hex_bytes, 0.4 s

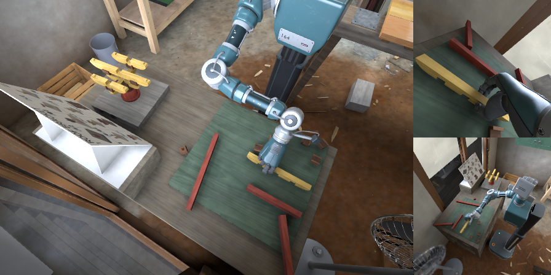R 246 831 313, 0 100 0, -51 0 -86, 15, tips 16 32 124, 23 63 125, 6 62 125, -10 40 61, -21 39 55. Base. Camera 1707, 0 88 47, 100 0 0

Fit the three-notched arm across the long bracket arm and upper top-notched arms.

7F27FC6AA800800800FF18008008008008008008008008008028047DD7F98017E5800800800
